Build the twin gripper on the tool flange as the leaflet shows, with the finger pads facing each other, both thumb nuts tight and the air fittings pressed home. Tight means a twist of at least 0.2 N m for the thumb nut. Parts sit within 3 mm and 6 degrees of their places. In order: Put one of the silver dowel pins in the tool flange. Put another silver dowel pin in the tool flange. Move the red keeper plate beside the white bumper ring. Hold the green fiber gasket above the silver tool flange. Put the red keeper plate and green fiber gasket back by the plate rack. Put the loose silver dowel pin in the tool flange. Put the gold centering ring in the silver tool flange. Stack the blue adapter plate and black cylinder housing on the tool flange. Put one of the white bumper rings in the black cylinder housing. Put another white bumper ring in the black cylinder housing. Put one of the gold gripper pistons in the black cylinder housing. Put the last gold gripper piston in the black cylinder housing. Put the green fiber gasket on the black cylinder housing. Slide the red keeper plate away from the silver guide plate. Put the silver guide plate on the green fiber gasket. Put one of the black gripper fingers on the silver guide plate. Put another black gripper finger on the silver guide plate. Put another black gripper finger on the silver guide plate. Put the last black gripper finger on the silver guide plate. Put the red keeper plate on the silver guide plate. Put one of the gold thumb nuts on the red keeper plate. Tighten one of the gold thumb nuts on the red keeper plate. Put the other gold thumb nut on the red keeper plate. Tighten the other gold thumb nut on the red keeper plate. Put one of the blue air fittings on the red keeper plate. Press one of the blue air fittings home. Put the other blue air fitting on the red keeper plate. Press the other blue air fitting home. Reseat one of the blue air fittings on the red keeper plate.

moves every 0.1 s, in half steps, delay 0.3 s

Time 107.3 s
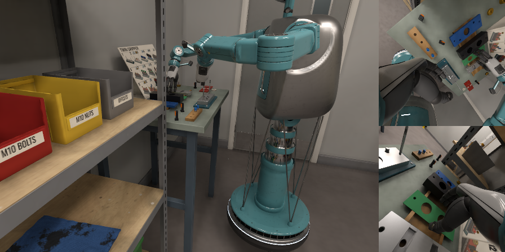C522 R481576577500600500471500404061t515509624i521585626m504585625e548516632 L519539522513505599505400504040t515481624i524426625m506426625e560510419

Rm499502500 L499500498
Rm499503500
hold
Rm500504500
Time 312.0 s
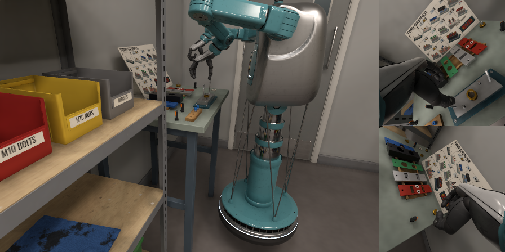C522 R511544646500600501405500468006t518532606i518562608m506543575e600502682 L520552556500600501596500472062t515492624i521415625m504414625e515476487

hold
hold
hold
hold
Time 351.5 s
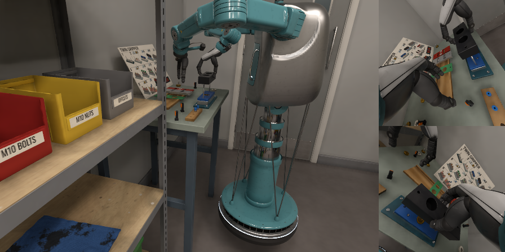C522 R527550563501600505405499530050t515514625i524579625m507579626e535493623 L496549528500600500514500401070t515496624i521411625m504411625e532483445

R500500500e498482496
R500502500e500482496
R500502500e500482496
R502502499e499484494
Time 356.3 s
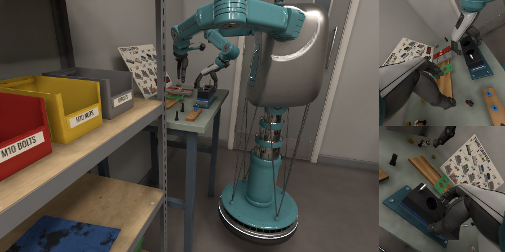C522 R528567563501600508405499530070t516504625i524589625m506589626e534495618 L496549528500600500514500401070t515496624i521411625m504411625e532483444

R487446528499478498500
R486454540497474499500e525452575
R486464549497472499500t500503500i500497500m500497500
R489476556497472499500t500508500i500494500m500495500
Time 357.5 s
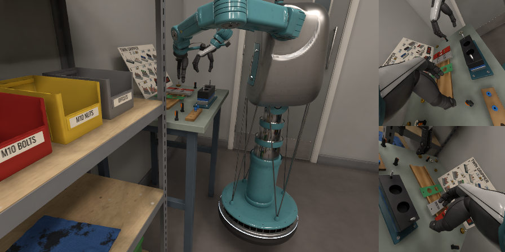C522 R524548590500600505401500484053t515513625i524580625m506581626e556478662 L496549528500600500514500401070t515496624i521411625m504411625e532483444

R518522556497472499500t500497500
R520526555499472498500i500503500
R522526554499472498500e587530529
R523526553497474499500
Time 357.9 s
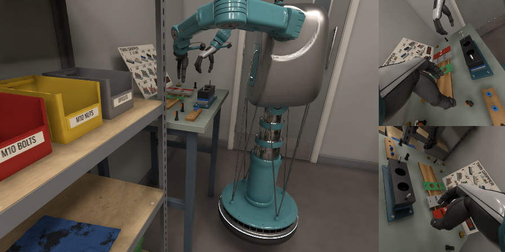C522 R527551603499600503407500464042t515519624i524576625m506577625e576481676 L496548528500600500514500401070t515496624i521411625m504411625e532483444

R528532553497474499500e576526515
R528536549500474500500
R526536545500480500500
R529538542500488500500
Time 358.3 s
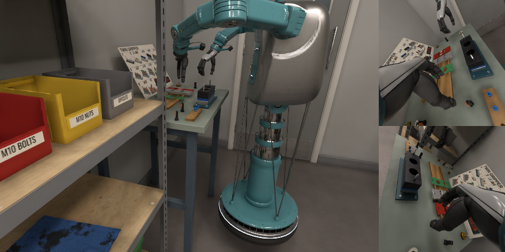C522 R531557614499600501416500445050t515515624i524579625m506580625e594487682 L496548528500600500514500401070t515496624i521411625m504411625e532482445

R532542538
R529546533
R528548526
R524540517
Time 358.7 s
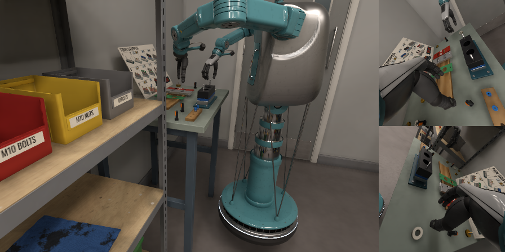C522 R537565624499600500425499434050t515514624i524579625m506580625e607491684 L496549528500600500514500401070t515496624i521411625m504411625e532482445

R519530511
R509516505
R503506501
hold
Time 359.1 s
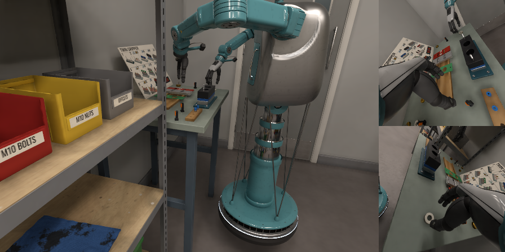C522 R544575630499600500425499434050t515514624i524579625m506580625e613493684 L496549528500600500514500401070t515496624i521411625m504411625e532482445

hold
R500502500t500502500
R500508500t500508500i500497500m500497500
R500514500t500503500i500498500m500498500
R501516502t500505500i500497500m500498500
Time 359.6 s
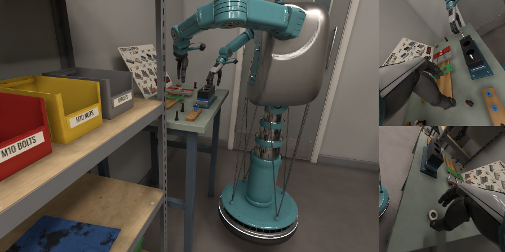C522 R545577631500600500425500434050t515514624i524579625m506580625e613493684 L496549528500600500514500401070t515496624i521411625m504411625e532482445

R499514503t500498500i500499500m500498500
R498514501e496508500
R500512500
R500510500t500499500
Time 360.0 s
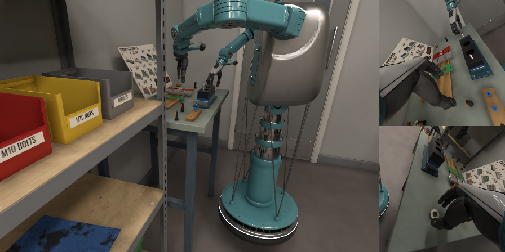C522 R545579631500600500425500434043t515519624i524577625m506578625e611493684 L496549528500600500514500401070t515496624i521411625m504411625e532482445

R500508500
R500506500
hold
R500502500
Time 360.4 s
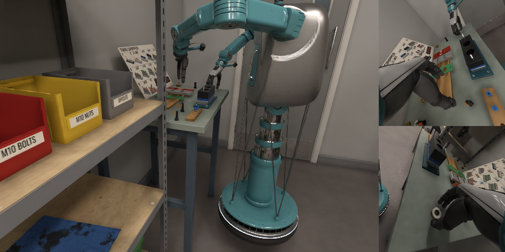C522 R544582631499600500425500434044t515517624i524576625m506576625e610495684 L496549528500600500514500401070t515496624i521411625m504411625e532483445

hold
R500500500
hold
R500500500
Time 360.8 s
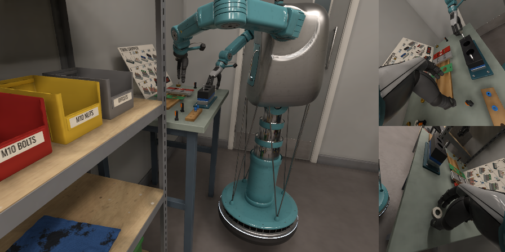C522 R544583631499600500425500434044t515517624i524576625m506576625e609495684 L496549528500600500514500401070t515496624i521411625m504411625e532483445

R501502502t500503500i500497500m500498500
Rt500505500i500495500m500496500
Ri500495500m500496500
Rt500505500i500495500m500496500
Rt500504500i500495500m500496500
Rt500504500i500495500m500496500
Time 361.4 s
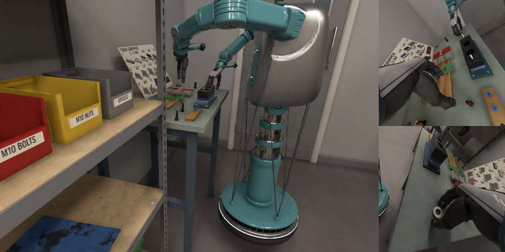C522 R545583631499600500425500434038t515520624i524573625m506573625e609495684 L496549528500600500514500401070t515496624i521411625m504411625e532483445

Rt500504500i500495500m500496500
Rt500505500i500495500m500496500
Rt500505500i500497500m500496500
Rt500500499i500500499m500496501
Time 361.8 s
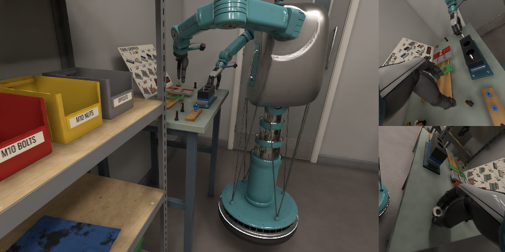C522 R545583631499600500425500434028t515525625i524567625m506569625e609495684 L496549528500600500514500401070t515496624i521411625m504411625e532483445

Rt500504499i500498499m500499500
Rt500507498i499496499m500499499
Rt500506499i500497500m500500499
hold
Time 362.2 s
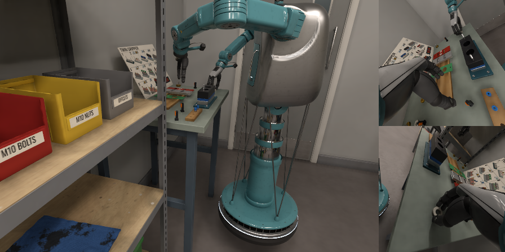C522 R545583631499600500425500434025t515526625i524566625m506566626e609495684 L496549528500600500514500401070t515496624i521411625m504411625e532483445

Rm500499499
R500502500
hold
hold
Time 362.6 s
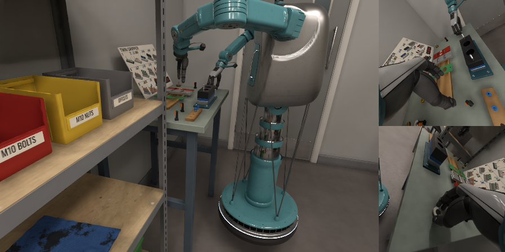C522 R545583631499600500425500434024t515527624i524565625m506567625e609495684 L496549528500600500514500401070t515496624i521411625m504411625e532483445

R500498500t501505499i499497499
R500492500m500498500
R500488500t501505499
R500486500
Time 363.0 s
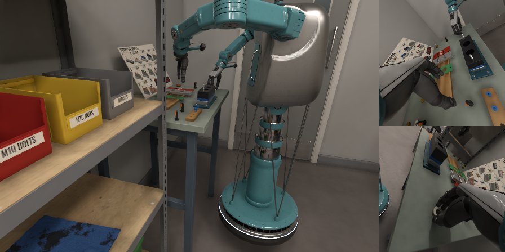C522 R545583631499600500425500434024t515527624i524565625m506566625e609495684 L496549528500600500514500401070t515496624i521411625m504411625e532483445

R500482500t500502500i500499500
R500480500
R500488500t499501501i500498501m500496501
Rt499502501i500497501
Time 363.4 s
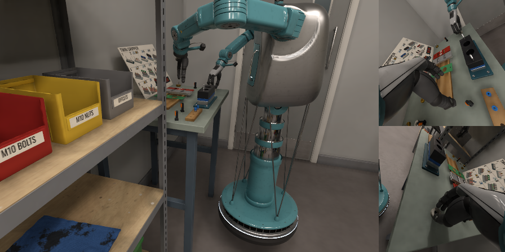C522 R545580631499600500425500434017t516532623i523562625m506565625e611494684 L496549528500600500514500401070t515496624i521411625m504411625e532483445

Rm500496501
Rt500504500i500495500m500495500
Rt500505500i500494500m500494500
Rt500505500i500494500m500494500
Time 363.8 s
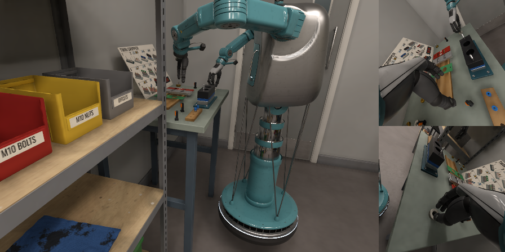C522 R545578631499600500425500434012t515533624i523560626m506561626e613494684 L496549528500600500514500401070t515496624i521411625m504411625e532483445

Rt500504500i500494500m500494500
Rt500502500i500498500m500496499
Rt499491502i501512503m500494496
Rt500473503i500529503m499486477
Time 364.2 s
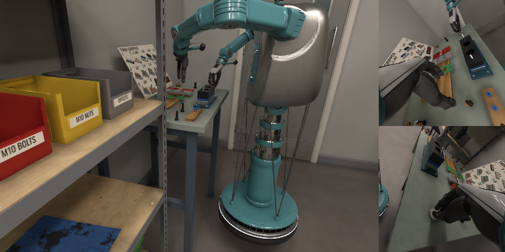C522 R545578631499600500425500434000t515539624i524553626m506554626e613494684 L496549528500600500514500401070t515496624i521411625m504411625e532483445

Rt500462501i494545499m499488459
Rt502463499i492539496m501496456
Rt501473497i493528495m501503473
Rt500482496i495516495
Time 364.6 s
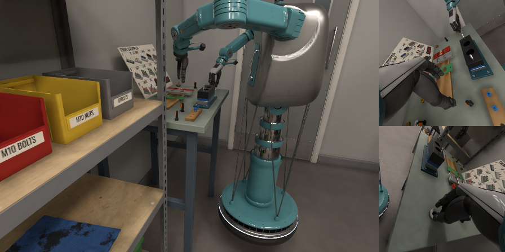C522 R545578631499600500425500434017t515524627i524570629m505542612e613494684 L496549528500600500514500401070t515496624i521411625m504411625e532483445

Rm500502497
Ri499503499m500501498
hold
hold
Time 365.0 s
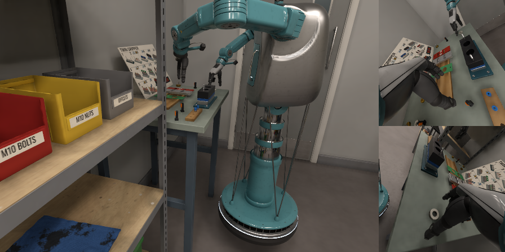C522 R545578631499600500425500434066t516491624i516603625m506542577e613494684 L496549528500600500514500401070t515496624i521411625m504411625e532483445

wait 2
Rt500504501i500499500
R498502501t500512502i500494502
Rt500515501i500489501
R498504501t500515497i500485498
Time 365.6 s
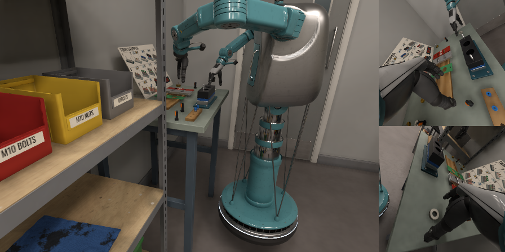C522 R545578631499600500425500434071t515488623i515605624m506543575e613494684 L496549528500600500514500401070t515496624i521411625m504411625e532483445

R498506501t500511492
R498510501t501512485i500490490
R497512499t501509485i501489484
R497514499t500504491i501489486
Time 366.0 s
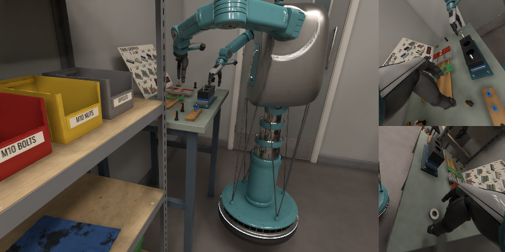C522 R544579631499600500425500433047t515505623i515590624m506543575e612494684 L496549528500600500514500401070t515496624i521411625m504411625e532483445

R498514501t500504495i500497493
R498514501t499500500i499502500
R498516501500502500500t500504499i500498499m500500498
R498516501t500501499i500499498m500500499
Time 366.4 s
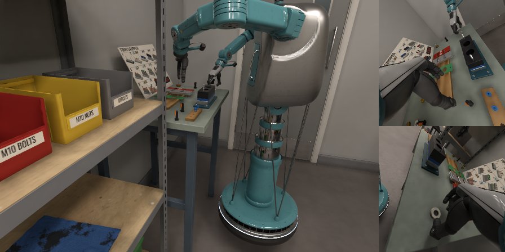C522 R544581631500600500425500433030t516515608i516577609m506543575e610494684 L496549528500600500514500401070t515496624i521411625m504411625e532483445

R498514501t500501500i500499500
R500512500t501505499i501496499m500500498
R502512499t500501500i500499500m500500501
R500510500
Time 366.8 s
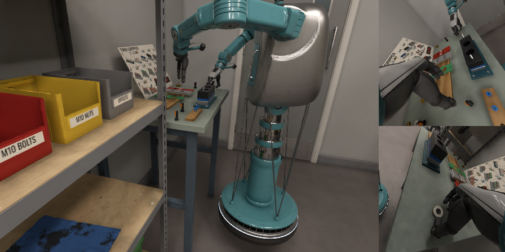C522 R543585631500600500425500434027t516517607i516576607m506543574e607495684 L496549528500600500514500401070t515496624i521411625m504411625e532483445

R500508500
R501506502
hold
R500502500
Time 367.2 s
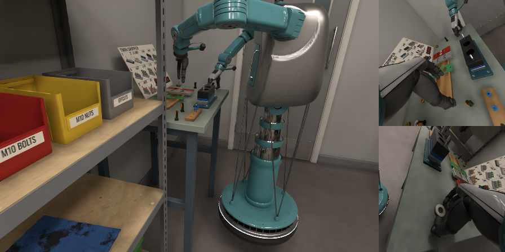C522 R543587631500600500425500434025t516519607i516575608m506543574e606496684 L496549528500600500514500401070t515496624i521411625m504411625e532483445

hold
R500500500
hold
R500502500500498500500
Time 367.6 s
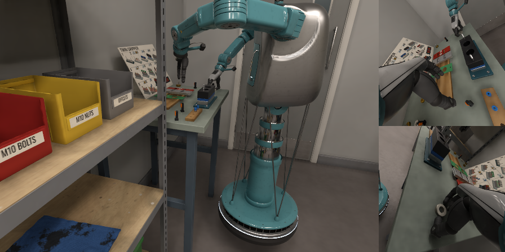C522 R544588631500600500425500434026t516519607i516575608m506543575e605496684 L496549528500600500514500401070t515496624i521411625m504411625e532483445

R497504499
R497504499
R500504500499500498500
hold
R500504500t501505500i501495501
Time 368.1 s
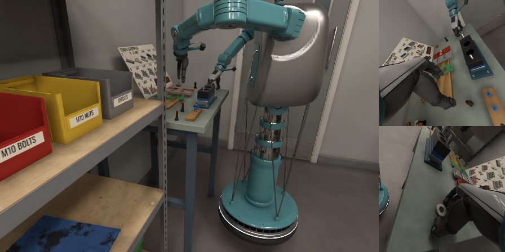C522 R543588631500600500425500433026t516518607i516575607m506543575e605496684 L496549528500600500514500401070t515496624i521411625m504411625e532483445

hold
hold
R503504501500500500500i500495500
Ri500495500
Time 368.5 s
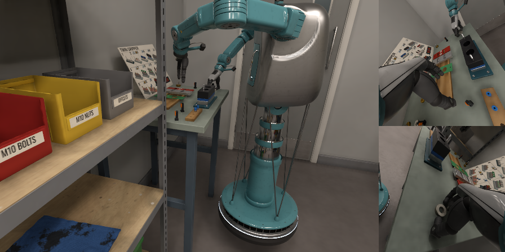C522 R543588631500600500425500433025t516519607i516575607m506543575e604496684 L496549528500600500514500401070t515496624i521411625m504411625e532483445

Rt500499500
Rt500495500i501496501
R502502499t500500499i500499500
R503496501t500503499i500498499m500500498
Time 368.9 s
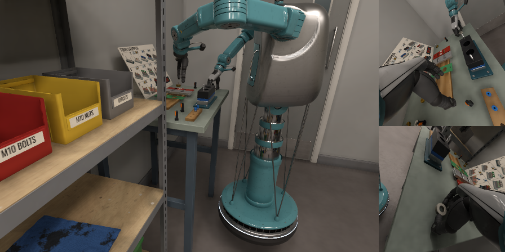C522 R543588631500600500425499433017t517523606i517568607m506543575e604496684 L496549528500600500514500401070t515496624i521411625m504411625e532483445

R501490502t500506499i500498499m500500497
R500486500
R500484500i500497499m500500497
R499482498i501496499m500500497
